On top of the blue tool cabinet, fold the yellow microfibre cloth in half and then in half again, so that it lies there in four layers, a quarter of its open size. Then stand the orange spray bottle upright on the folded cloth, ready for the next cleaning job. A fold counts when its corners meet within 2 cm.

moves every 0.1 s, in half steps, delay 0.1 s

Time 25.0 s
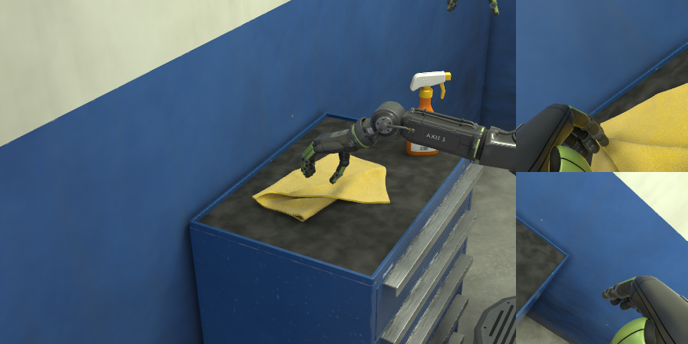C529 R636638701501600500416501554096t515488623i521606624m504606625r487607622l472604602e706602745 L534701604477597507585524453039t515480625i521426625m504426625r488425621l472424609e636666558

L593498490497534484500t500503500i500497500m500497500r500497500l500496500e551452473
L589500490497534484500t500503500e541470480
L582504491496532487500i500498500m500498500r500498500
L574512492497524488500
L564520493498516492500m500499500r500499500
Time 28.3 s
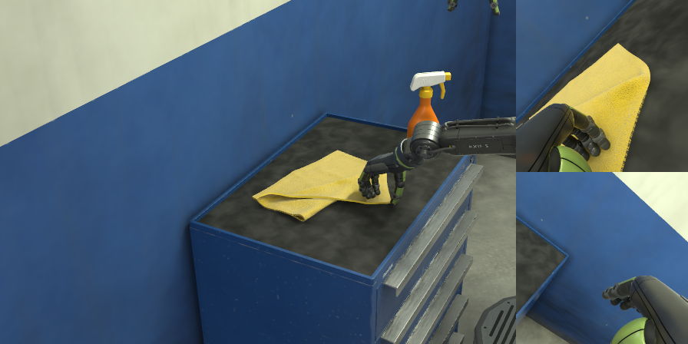C529 R636637701501600500416501554096t515488623i521606624m504606625r487607622l472604602e706602745 L564716603495600506568508428036t515482625i521432626m504432625r488432621l472431609e649655552

Lt500493500i500506500m500505500r500505500l500505500
Lt500492500i500506500m500505500r500505500l500505500
Lt500492500i500506500m500505500r500505500l500505500
Lt500491499i500506500m500505500r500505500l500505500
Lt501489499i500507500m500505500r500505500l500505500
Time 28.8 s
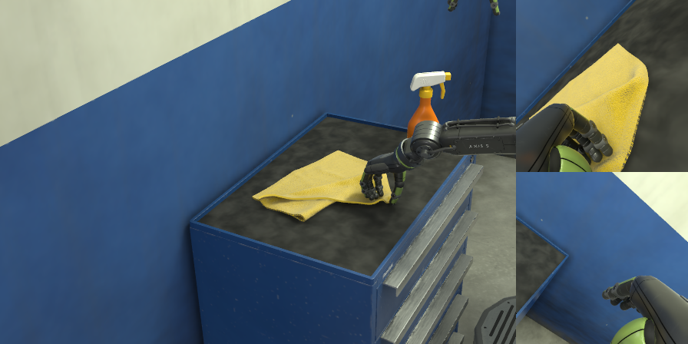C529 R636637701501600500416501554096t515488623i521606624m504606625r487607622l472604602e706602745 L564716603495600506568508428023t514479625i521441626m504440625r488440622l472439609e649655552

Lt501490499i500507499m500505500r500505500l500505500
Lt501492500i500508499m500505500r500505500l500505500
L501504502t500494500i500507499m500505500r500505500l500505500
Lt500493500i500506499m500505500r500505500l500505500
Lt500492499m500505500r500505500l501505500
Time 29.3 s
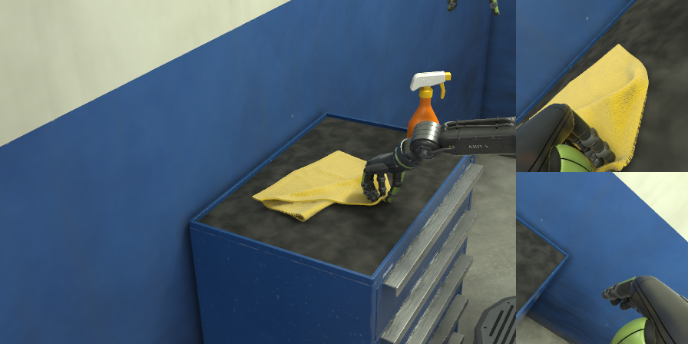C529 R636637701501600500416501554096t515488623i521606624m504606625r487607622l472604602e706602745 L564716603494600506568508428006t515469625i521449626m504447625r488447622l472446609e649655552

Lt500490499m500506500r500505500
Lt500487497i499506498m500503499
Lt502472490i498514494m501506496l500501500
Lt505459480i497521489m501510493
Lt506456477i497524487m501512493
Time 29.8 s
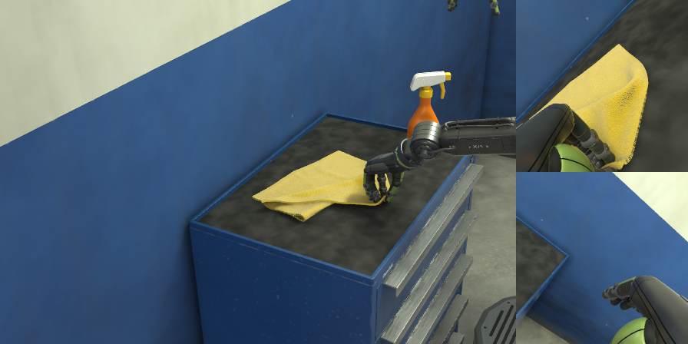C529 R636637701501600500416501554096t515488623i521606624m504606625r487607622l472604602e706602745 L564716603494600506568508428001t515466625i520450626m504451625r488453622l473451609e649655552

Lm501511494
L502506504
Lt505458478i496524488
hold
hold
L504508503
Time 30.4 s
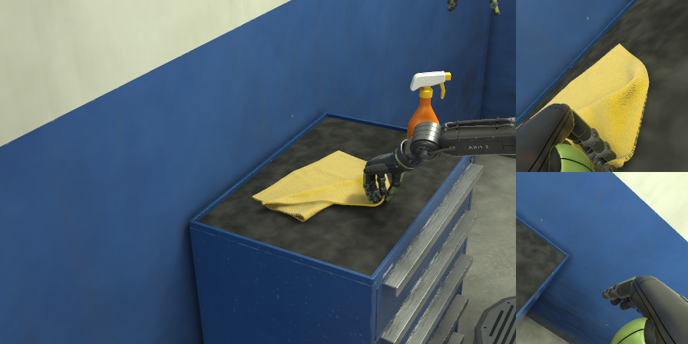C529 R636637701501600500416501554096t515488623i521606624m504606625r487607622l472604602e706602745 L564716603494600506568509428000t516465625i522449626m506451625r488453622l472451609e649655552

hold
hold
L502510504
hold
hold
hold
L504512503
hold
hold
Li496525487
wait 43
L495500513499502498500
L486484525499506498500
L472462543502510499500
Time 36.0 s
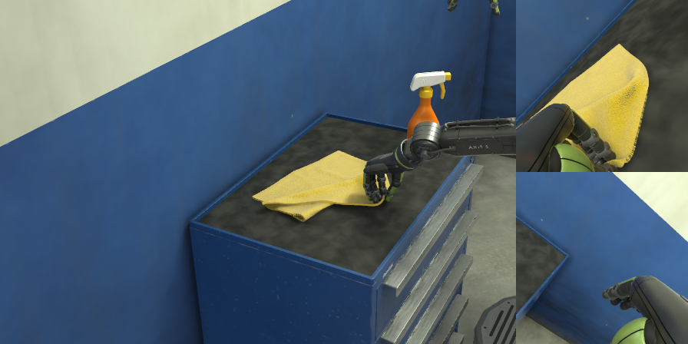C529 R636637701501600500416501554096t515488623i521606624m504606625r487607622l472604602e706602745 L563716604494600506568508427000t516465625i522449626m506451625r488453622l472451609e648655552

L465444555503514501500
L464442567501518502500
L464446576501524502500
L466456581503528501500
L469466587503532501500
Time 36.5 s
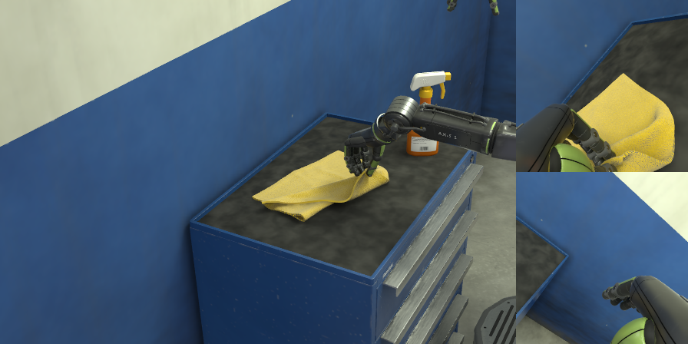C529 R636638701501600500416501554096t515488623i521606624m504606625r487607622l472604602e706602745 L554704619495600508556509418000t516464625i522449626m506451625r488453622l472451609e634667559

L475478586503534501500
L482488582504532503500
L491500578504532503500
L498506568502530504500
L501508553501524502500
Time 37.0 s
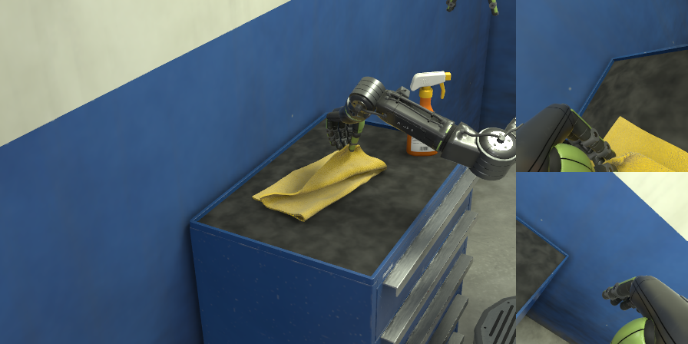C529 R636638701501600500416501554096t515488623i521606624m504606625r487607622l472604602e706602745 L548700641498599512529513405000t517464625i522448626m506451625r488453622l472451609e616679579

L502506537501516502500
L503500519
L503498505500502500500
hold
hold
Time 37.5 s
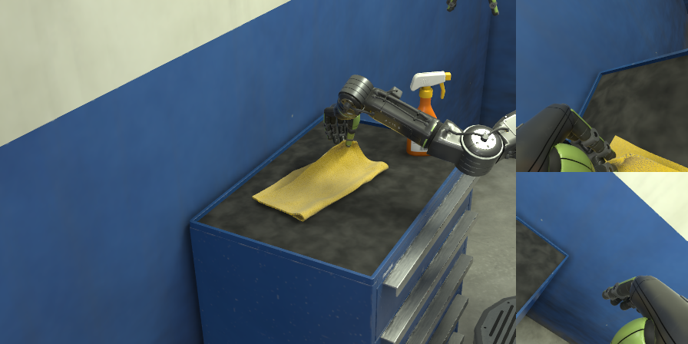C529 R636638701501600500416501554096t515488623i521606624m504606625r487607622l472604602e706602745 L548701650498599513516513402000t517464625i522448626m506452625r488453622l472451609e612681586

hold
hold
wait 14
L502496521500502500500e493496512
L501494542500504500500
L500500558501506502500
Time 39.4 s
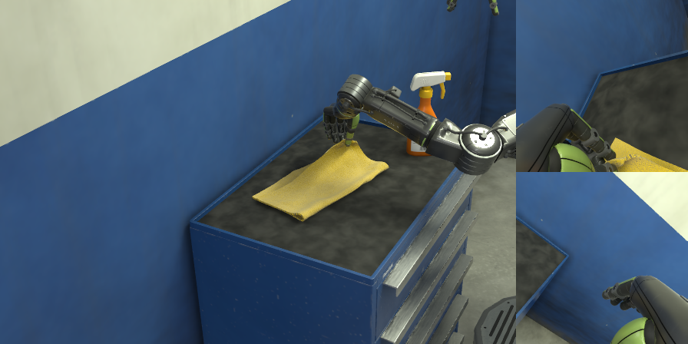C529 R636638701501600500416501554096t515488623i521606624m504606625r487607622l472604602e706602745 L547701652499599513515514402000t517464625i522448626m506452625r488453622l472451609e611681587

L497512562
L498530550501502502500
L498540532
L498544514
L498536505
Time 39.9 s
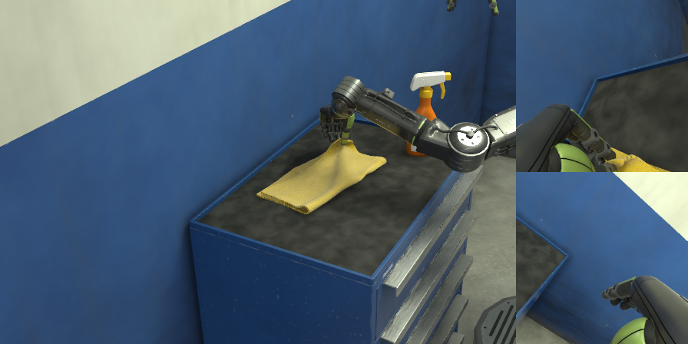C529 R636638701501600500416501554096t515488623i521606624m504606625r487607622l472604602e706602745 L546710665498599514513514402000t517464625i522448626m506452625r488453622l472451609e608685596

L501520502
hold
hold
hold
hold
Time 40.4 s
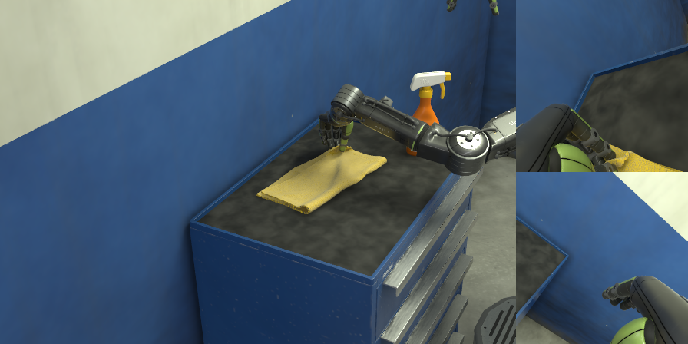C529 R636638701501600500416501554096t515488623i521606624m504606625r487607622l472604602e706602745 L546712665498599514513514402000t517464625i522448626m506452625r488453622l472451609e608686596

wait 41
L503494501
L501482502
L499470503
L495464504
L493468508
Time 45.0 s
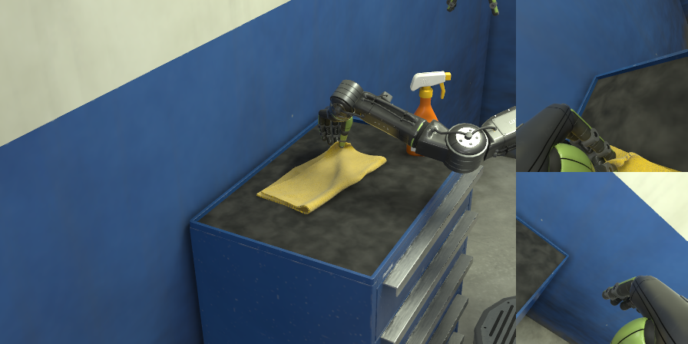C529 R636638701501600500416501554096t515488623i521606624m504606625r487607622l472604602e706602745 L545709665498599514513514402000t517464625i522448626m506452625r488453622l472451609e608685597

L492494511
L495520512
L499532507
L501528502500500500500
L503514501
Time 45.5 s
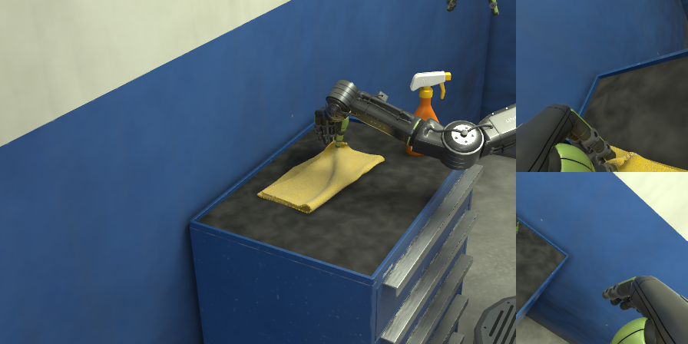C529 R636638701501600500416501554096t515488623i521606624m504606625r487607622l472604602e706602745 L543711667498599514513514402000t517464625i522448626m506452625r488453622l472451609e606685600

hold
hold
hold
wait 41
L504480494
L503460487
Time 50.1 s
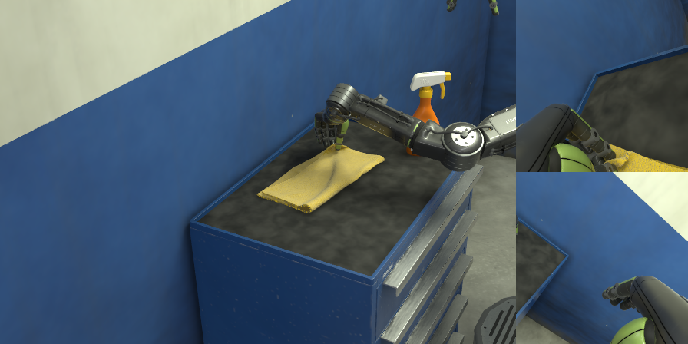C529 R636638701501600500416501554096t515488623i521606624m504606625r487607622l472604602e706602745 L543712667498599514513514402000t517464625i522448626m506452625r488453622l472451609e607686600

L504436480e496468493
L505426478
L505438482
L501466493
L496506511
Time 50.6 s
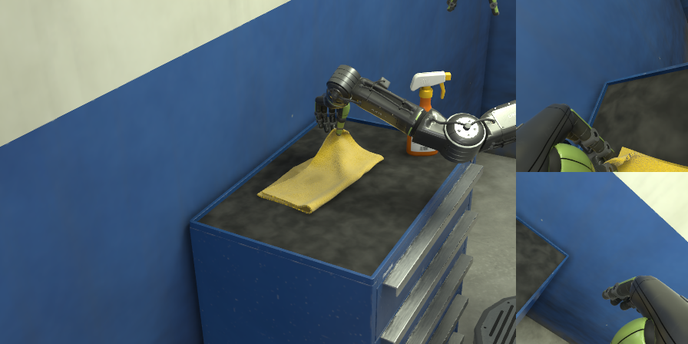C529 R636638701501600500416501554096t515488623i521606624m504606625r487607622l472604602e706602745 L543698663498599514513514402000t517464625i522448626m506452625r488453622l472451609e606679599

L495540527
L494556529
L494552525
L497544517
L500534509
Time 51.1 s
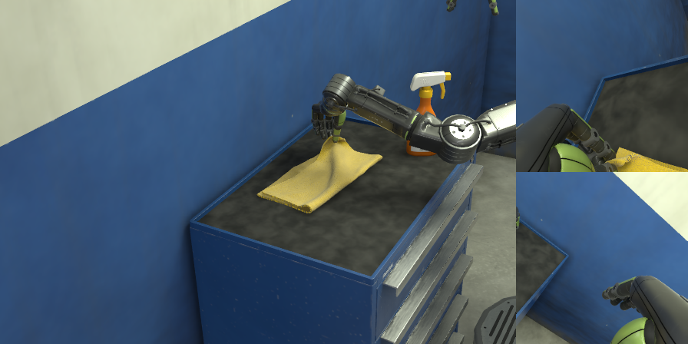C529 R636638701501600500416501554096t515488623i521606624m504606625r487607622l472604602e706602745 L541709668499599514513514402000t517464625i522448626m506452625r488453622l472451609e605684603

L502518504
hold
hold
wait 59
Lt503460479i496525487
Lt502470486i497517492m498504496r499495500l499496500
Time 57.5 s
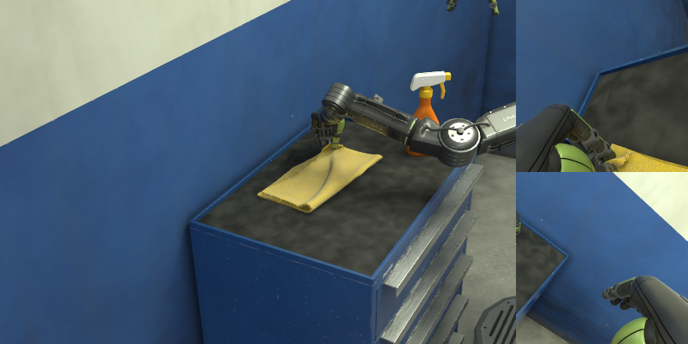C529 R636638701501600500416501554096t515488623i521606624m504606625r487607622l472604602e706602745 L541713669498599514513514402000t517464625i522448626m506452625r488453622l472451609e606685604

Lt499491495i499499499m499493499r499487500l499490501
Lt498506499i498492499m498488500r500484500l500484500
Lt499510500i496487499m499486501r501490500l500487500
Lt500511501i497487499m499487501r501492500l501494499
Lt500506501i499492500m500494501r500496500l501496500
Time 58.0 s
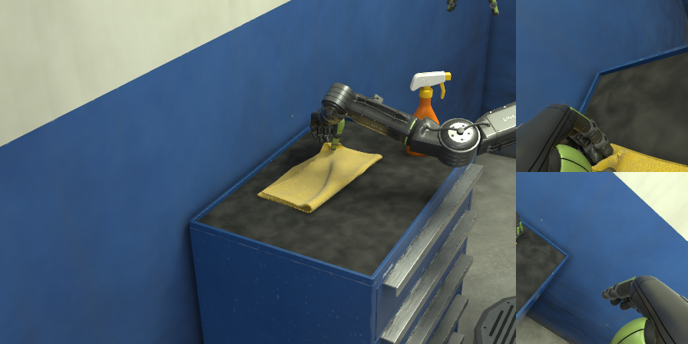C529 R636638701501600500416501554096t515488623i521606624m504606625r487607622l472604602e706602745 L541713669498599514513514402020t515471624i521436625m504435625r488437622l472435609e606685604

Lt500501500i500498500m500499500
hold
Lt500499500
Li500501500
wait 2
L501496520
L499494538
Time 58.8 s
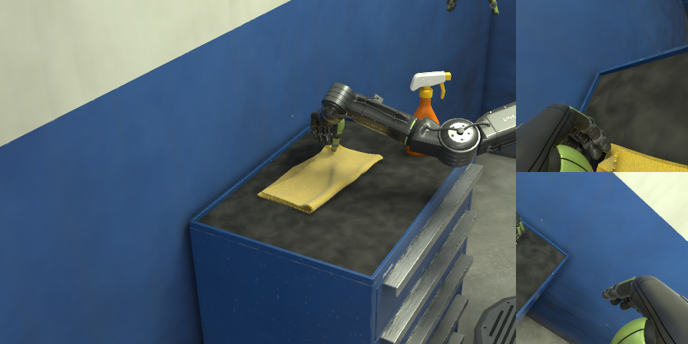C529 R636638701501600500416501554096t515488623i521606624m504606625r487607622l472604602e706602745 L540713669498599514513514402023t515472624i521435625m504434625r487434622l473433610e606685604

L497484544
L497470535r500499500l500499500
L499448507500498500500
L502434481500492500500t500504500i500496500m500496500r500496500l500496500
L501448470500480500500e504482467
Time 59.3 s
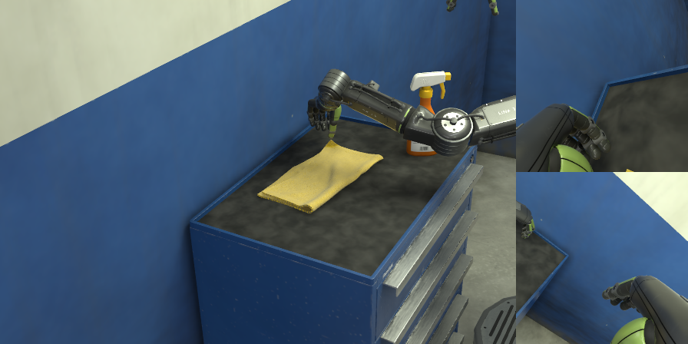C529 R636638701501600500416501554096t515488623i521606624m504606625r487607622l472604602e706602745 L539705676499599514514514402023t515472624i521435625m504434625r487433622l473432610e603682611

L501474475499470498500t500506500i500494500m500495500r500495500l500495500e508492458
L500490478499464498500m500496500r500496500l500495500
L498492479497462499500t500505500i500495500m500495500r500495500l500494500
L499494476496462497500t500505500i500495500m500495500r500495500l500495500
L498496474498462496500t500505500i500495500m500495500r500495500l500496499
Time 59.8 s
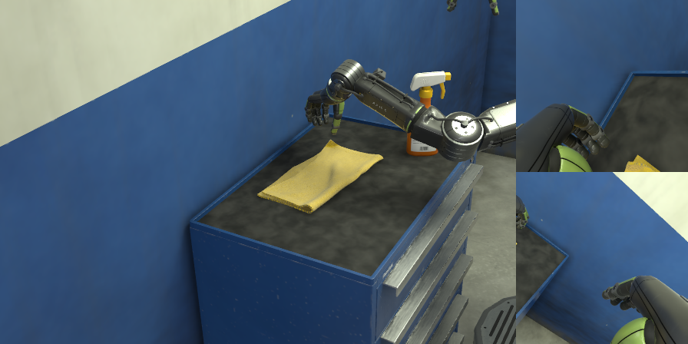C529 R636638701501600500416501554096t515488623i521606624m504606625r487607622l472604602e706603745 L538700669496599512543512410038t515479624i521427625m504427625r487426622l473424610e605679600

L499498471499464498500t500505500i500495500m500495500r500495500l500495499
L499498471499464498500t500505500i500496500m500495500r500495500l500495500
L498496472499462498500t500506500i500495500m500495500r500495500l500494500
L498496472499462498500t500505500i500496500m500496500r500496500
L498498474496464497500t500506500i500494500m500494500r500494500l500497500
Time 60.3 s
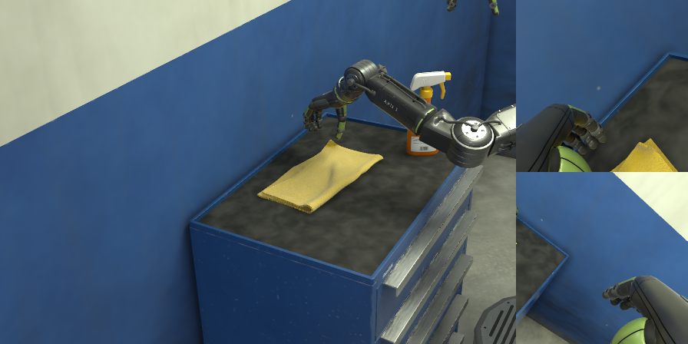C529 R636638701501600500416501554096t515488623i521606624m504606625r487607622l472604602e706603745 L537700661495599509571510431054t515487624i521419625m504419625r487418622l473416609e608679592

L498498474496464497500l500496500
L498496474499462498500t500506500i500494500m500494500r500494500l500495500
L497496470499462498500t500505500i500495500l500495499
L498496472496464497500t500507500i500494500m500494500r500494500l500495498
L498496474496464497500i500495500r500495500
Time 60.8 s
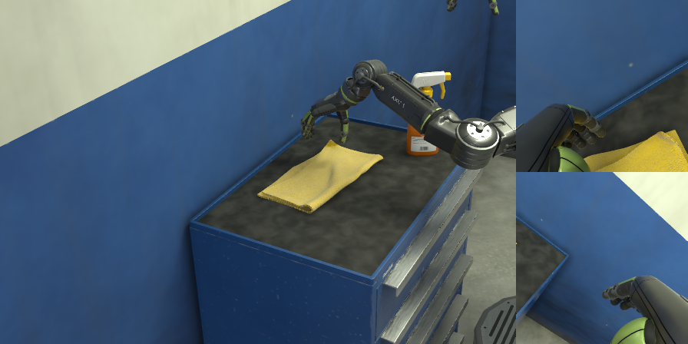C529 R636638701501600500416501554096t515488623i521606624m504606625r487607622l472604602e706603745 L535700653495600506591507459069t515495625i521411625m504411625r487411622l472409608e610678588

L498498474497462499500t500506500i500494500m500493500r500493500l500494498
L498498472499462498500t500505500i500495500r500495500l499494497
L498496474498462496500t500506500i500494500m500494500r500494500l499493497
L497498477496462497500t500505500i500495500m501495500r500495500l499493497e495492509
L498500479497464499500t501506500i500495500m501494500r500494500l499493497
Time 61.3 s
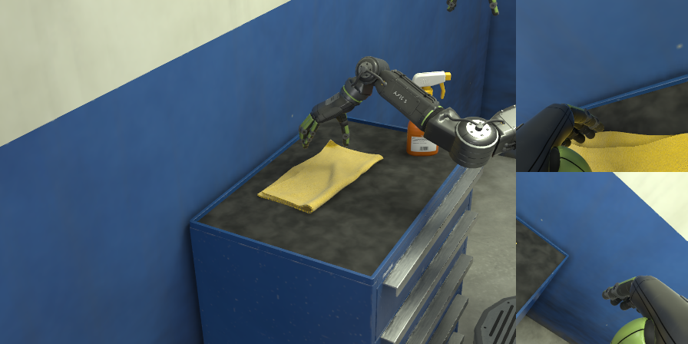C529 R636638701501600500416501554096t515488623i521606624m504606625r487607622l472604602e706603745 L534700646497600502600504493088t515505625i521401625m504402626r487401622l472404606e610678589

L498500479497464499500t501505499i500496500m500494500r500494500l500494497
L499502480496464497500t500505499i500496499m500495500r500495500l500496498
L499504480498466496500l500497498
L497518475499480498500
L497532466500492500500i500497499
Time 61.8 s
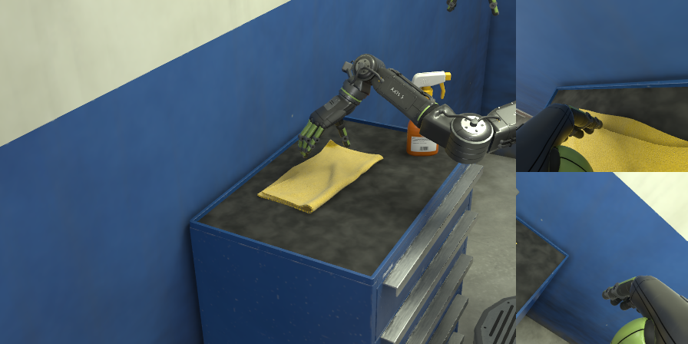C529 R636638701501600500416501554096t515488623i521606624m504606625r487607622l472604602e706602745 L533702639499600500597501525096t515512623i521397625m504395626r487393622l472398603e608677592

L498540468
L499536480
L501522493
hold
L503496501498500501500
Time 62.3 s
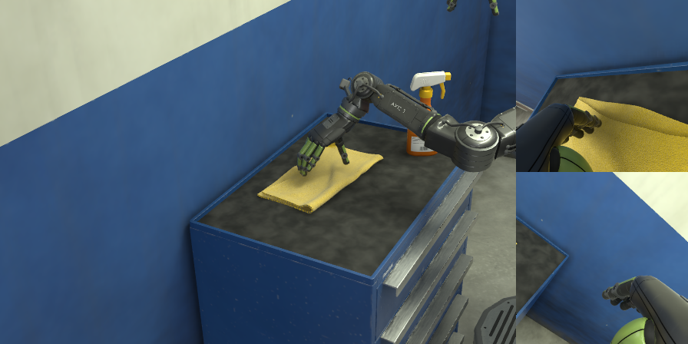C529 R636638701501600500416501554096t515488623i521606624m504606625r487607622l472604602e706602745 L532710634498600500596501526096t515512623i521395624m504395626r487393622l473399604e610679588

L503496501
hold
L503500501
L503508501
L503516501
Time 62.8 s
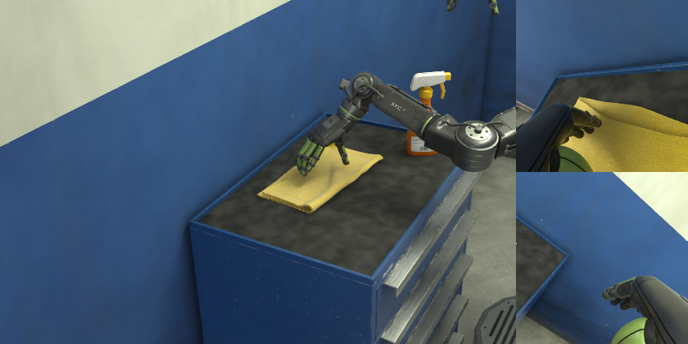C529 R636638701501600500416501554096t515488623i521606624m504606625r487607622l472604602e706602745 L531711634498600499596502526096t515512623i521395624m504395626r487393622l473399604e610680588

L504518500
L504512500
L503506501
L503504501
hold
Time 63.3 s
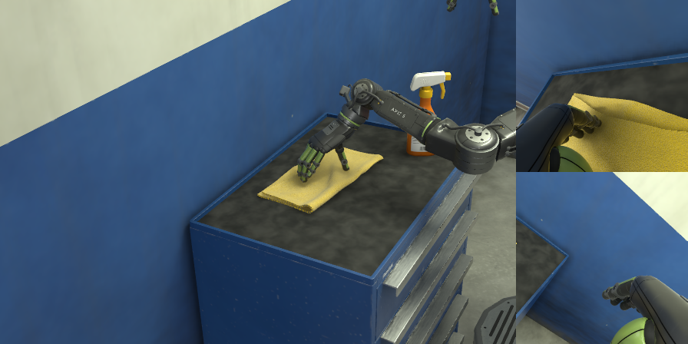C529 R636638701501600500416501554096t515488623i521606624m504606625r487607622l472604602e706602745 L531715634498600499596502526096t515512623i521395624m504395626r487393622l473399604e611681588

L504500498
L503500492500504500500
L504502485500508500500
L506500475500512500500m500499500
L506500468500516500500
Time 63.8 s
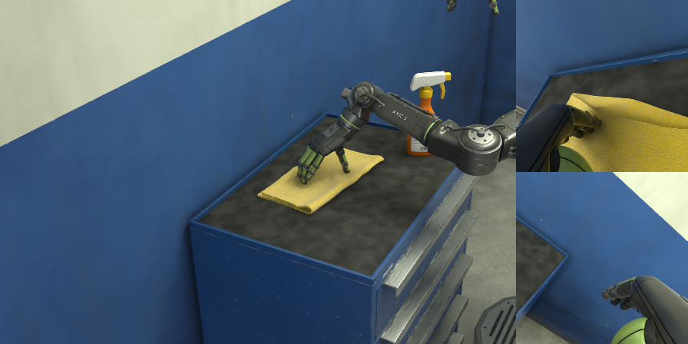C529 R636638701501600500416501554096t515488623i521606624m504606625r487607622l472604602e706602745 L532716632498600499597502522096t515512623i521394624m504394626r487393622l473399604e612681586

L507500456500522500500
L507500450500526500500m499500499
L508500443500530500500
L509500442500530500500
L509500442500528500500
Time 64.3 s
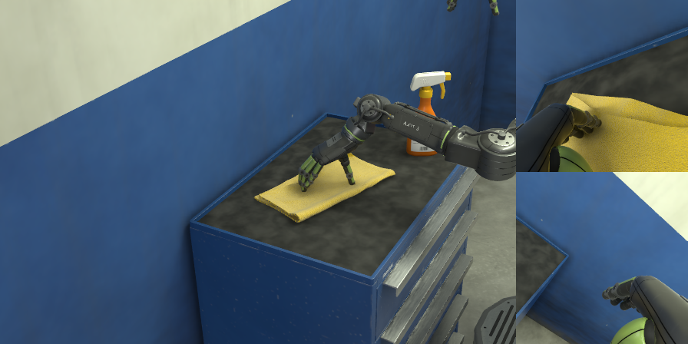C529 R636638701501600500416501554096t515488623i521606624m504606625r487607622l472604602e706602745 L533716618498600500600502497096t516513623i521394624m504394625r487393622l473399604e621677572

L509500446500528500500
L507500454500524500500m500500501
L506500462500518500500t499499500
L504500471500514500500
L504502480500510500500
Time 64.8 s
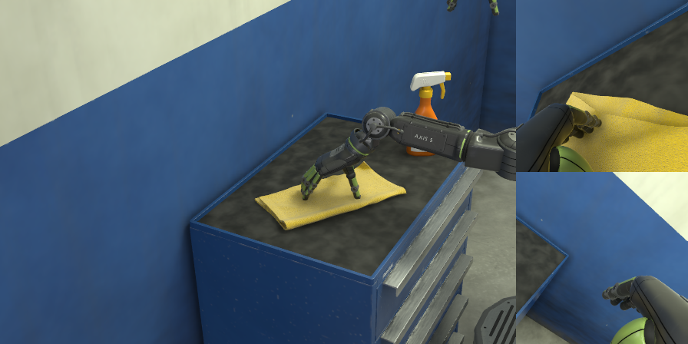C529 R636638701501600500416501554096t515488623i521606624m504606625r487607622l472604602e706602745 L534716607498600500598502478096t515512623i521394624m504393625r487393622l473399604e626674566

L504502489t499499500
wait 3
Lt499498500m500501500
hold
Lt500497500
Lt500496500i500501500
hold
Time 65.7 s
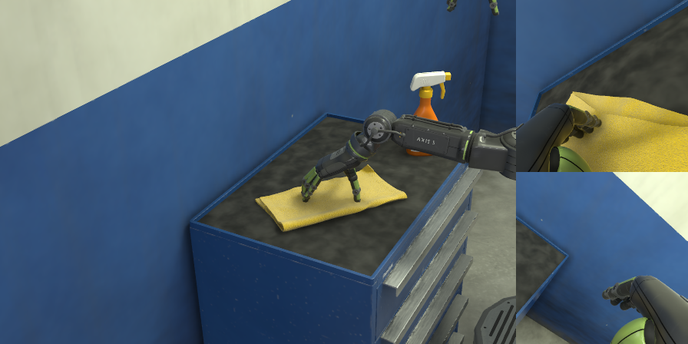C529 R636638701501600500416501554096t515488623i521606624m504606625r487607622l472604602e706602745 L534716605498600500597502475096t515510623i521394624m504393625r487393622l472398604e627673565

Lt500498501
Li500498499
Li500496499
hold
Lt501499500i500495498
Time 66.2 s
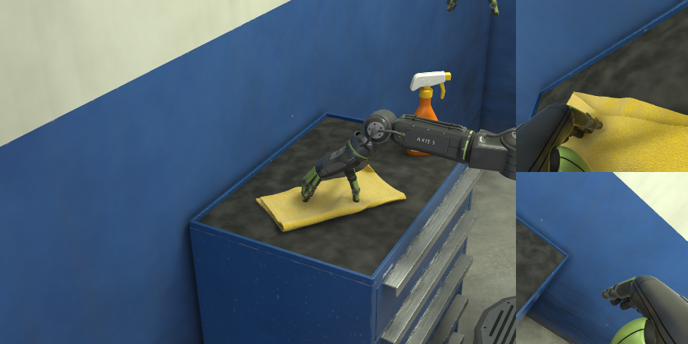C529 R636638701501600500416501554096t515488623i521606624m504606625r487607622l472604602e706602745 L534716605498600500597502475096t515508623i521397625m504394625r487393622l472398604e627673565

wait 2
Lm499501501
Li501496498
L504498503
L508482503m500501500
L512462507t501498501i500497499m500503500r500502500l500499500
L524446513500494500500t500500501i500499500
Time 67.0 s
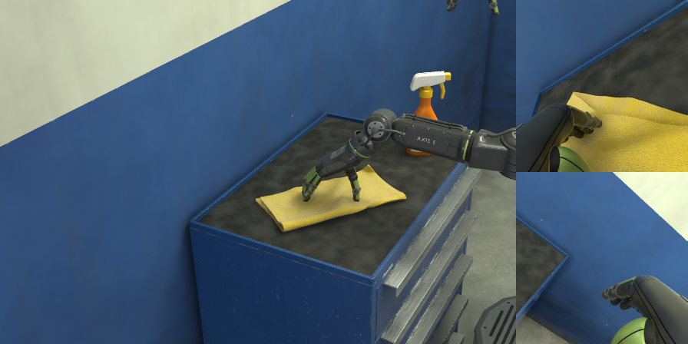C529 R636638701501600500416501554096t515488623i521606624m504606625r487607622l472604602e706602745 L535714605498600500597502475096t516508623i521396625m503394626r487393622l472398603e627673565

L538442519501486502500t499498502i500504501m500504500r500504500l500503501
L549458523500476504500t499499500i500504501m500504499r500504500l500502501
L554478523499468507500t500494500i500507500m500504499r500504500l500505503
L556490524499464507500t500497500i500505500m500504500r500504500
L557492525500462504500t500492500i500505500m500506500r500509500l500506503
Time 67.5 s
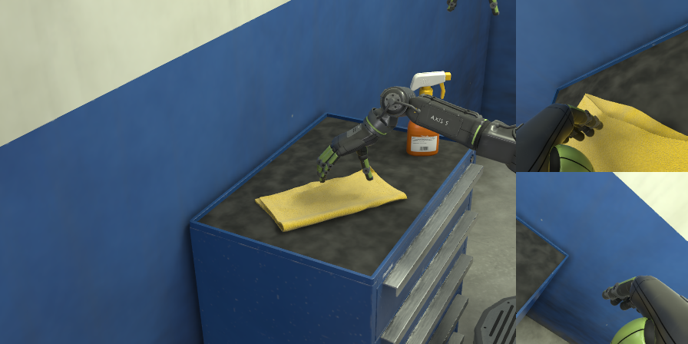C529 R636638701501600500416501554096t515488623i521606624m504606625r487607622l472604602e706602745 L544704610495600499599505491091t515506624i521400625m504400625r487399622l472400604e631669561

L556494528500462504500t500494499i500506500r500504500l500503501
L556494528499464507500t500494499m500510500r500508500l500504502
L555494526499464507500i500505500m500505500r500504500l500505502
L550496524500464504500t500495500i500506500m500505500r500509500l500505501
L547504524499470503500i500506500m500505500r500504500
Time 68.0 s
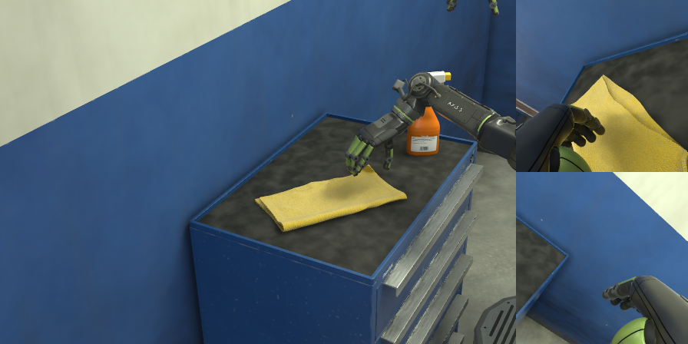C529 R636638701501600500416501554096t515488623i521606624m504606625r487607622l472604602e706602745 L559703616489599496596512525071t515496625i521409625m504411625r487409622l472408608e632669561

L545512520499480503500t500496500i500505500r500504500l500503500
L537524515500490500500t500497500m500501500r500502500
L526530512t500486499i500508500m500503500
L514522506t500496500i500503500m500502500
L506506504t500502500i500499500m500501500
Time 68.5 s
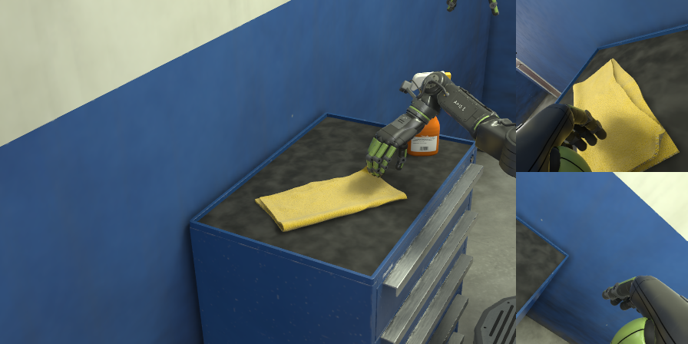C529 R636638701501600500416501554096t515488623i521606624m504606625r487607622l472604602e706602745 L568708620487599494590514541058t515488624i521417625m504415625r487415622l472413609e629672564

hold
hold
L489496501503504501500t500502500
L473494500507512501500
L453494501514520502500
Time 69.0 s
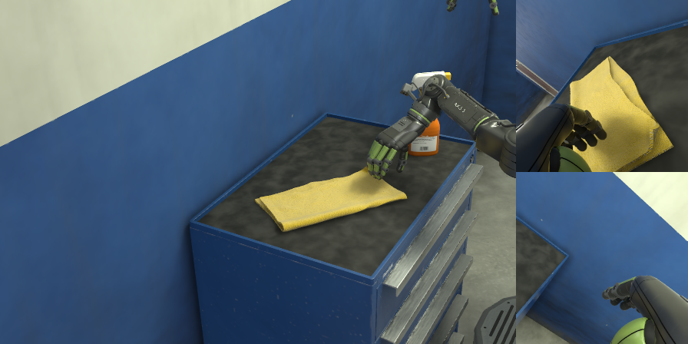C529 R636638701501600500416501554096t515488623i521606624m504606625r487607622l472604602e706602745 L567709621488599496591513539059t515490624i521416625m504416625r487415622l472413609e629671563

L440494500519526502500
L436494500520526504500
L440496505520526504500
L455508513515518504500
L471518523508510503500
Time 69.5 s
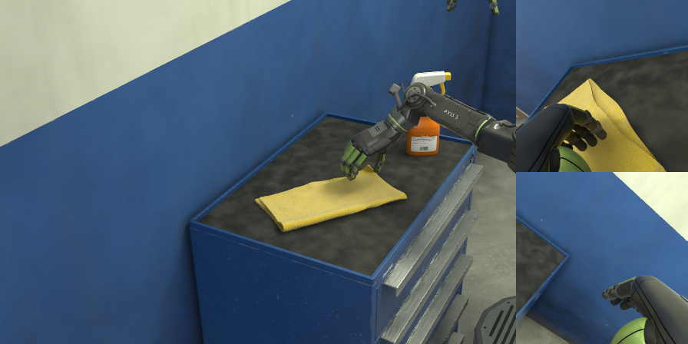C529 R636638701501600500416501554096t515488623i521606624m504606625r487607622l472604602e706602745 L552708622488598513597510521060t515491624i521416625m504416625r487415622l472413609e632670561

L493524535
L507522541
L517512543
L523502542
L527498542
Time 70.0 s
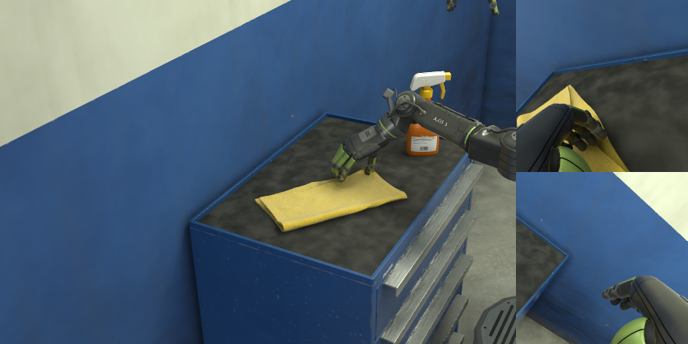C529 R636638701501600500416501554096t515488623i521606624m504606625r487607622l472604602e706602745 L550714631487598517598510517060t515491624i521416625m504416625r487415622l472413609e627674565

L528494540
L523482529
L518470514
L518462487496494500500
L521460461490484498500
